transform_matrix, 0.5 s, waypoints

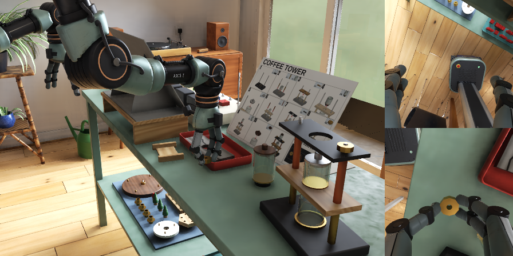R 451 -310 79, 0 0 -100, 100 -2 0, 21, tips 0 -20 145, 12 19 146, -12 17 146. L 389 239 193, 0 0 -100, 0 -100 0, 126, tips 0 75 145, 12 -74 147, -12 -74 147. Base. Camera -304 -889 525, 72 60 -36, 64 -77 0
right matrix: 0.016 1.000 -0.001 0.451 1.000 -0.016 -0.001 -0.310 -0.001 -0.001 -1.000 0.079; gripper: 0.021; thumb: 0.000 -0.020 0.145; index: 0.012 0.019 0.146; middle: -0.012 0.017 0.146
left matrix: 1.000 0.000 -0.002 0.389 0.000 -1.000 0.001 0.239 -0.002 -0.001 -1.000 0.193; gripper: 0.126; thumb: 0.000 0.075 0.145; index: 0.012 -0.074 0.147; middle: -0.012 -0.074 0.147
base: 0.000 0.000 0.000

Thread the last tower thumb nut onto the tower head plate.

right matrix: -0.334 0.942 0.000 0.452 0.942 0.334 0.002 -0.339 0.002 0.000 -1.000 0.125; gripper: 0.006; thumb: 0.000 -0.006 0.139; index: 0.012 0.008 0.142; middle: -0.012 0.008 0.143
left matrix: 1.000 0.000 -0.002 0.390 0.000 -1.000 0.001 0.239 -0.002 -0.001 -1.000 0.193
